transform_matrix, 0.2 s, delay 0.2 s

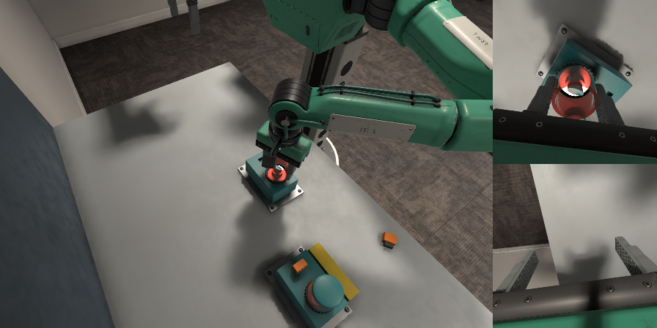R 439 -122 261, 0 0 -100, 0 100 0, 110. L 468 338 90, 0 0 -100, 32 -95 0, 54. Camera 751 578 621, -35 -46 -82, -80 60 1
right matrix: -1.000 0.000 -0.001 0.439 0.000 1.000 -0.001 -0.122 0.001 -0.001 -1.000 0.261; gripper: 0.110
left matrix: 0.948 0.319 0.000 0.468 0.319 -0.948 -0.002 0.338 -0.001 0.002 -1.000 0.090; gripper: 0.054

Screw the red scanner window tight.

right matrix: -1.000 0.000 -0.001 0.439 0.000 1.000 -0.001 -0.122 0.001 -0.001 -1.000 0.260
left matrix: 0.976 -0.217 -0.002 0.469 -0.217 -0.976 -0.002 0.338 -0.002 0.003 -1.000 0.087; gripper: 0.044
